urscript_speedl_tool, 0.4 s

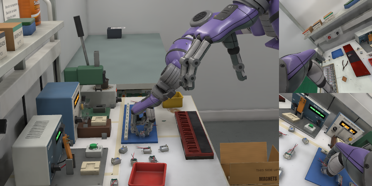R -2 546 1371, 0 100 0, -99 0 11, 6, tips 15 33 124, 16 65 125, 6 44 69, -10 40 61. L 133 200 766, 0 100 0, 95 0 32, 96, tips 15 12 123, 21 -106 124, 4 -106 125, -13 -107 122. Base. Camera 570, -1 28 96, 100 3 0

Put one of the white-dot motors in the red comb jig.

speedl(in_tool([-0.002, -0.007, -0.054, 0.00, 0.00, -0.09]), a=5) # right
rq_move(255) # right
set_thumb([0.000, 0.000, 0.000]) # right
set_index([0.000, 0.000, 0.000]) # right
set_middle([0.000, 0.000, -0.009]) # right
set_ring([0.000, 0.003, -0.007]) # right
speedl(in_tool([0.000, 0.000, 0.000, 0.00, 0.00, 0.00]), a=5) # left
rq_move(0) # left
set_thumb([0.000, 0.000, 0.000]) # left
set_index([0.000, 0.000, 0.000]) # left
set_middle([0.000, 0.000, 0.000]) # left
set_ring([0.000, 0.000, 0.000]) # left
set_base([0.000, 0.000, 0.000])
